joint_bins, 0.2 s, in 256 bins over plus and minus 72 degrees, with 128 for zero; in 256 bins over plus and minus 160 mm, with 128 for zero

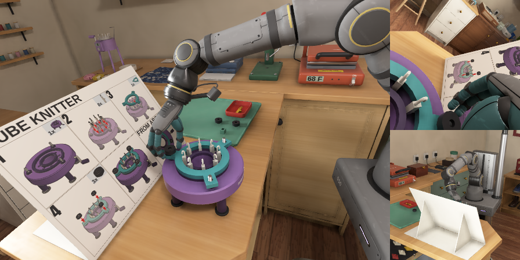R joints 0 34 -7 72 41 59 -74, 596 49 119, 0 0 -100, 62 79 0, 36, tips 13 15 104, 17 63 105, 4 64 106. Torso joints 539. Base. Camera 419 448 425, 23 -82 -52, -97 -20 -11

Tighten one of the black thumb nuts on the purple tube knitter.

128 128 128 128 128 128 128 84 128 132 128 128 125 128 128 124 128 128 128 128 128
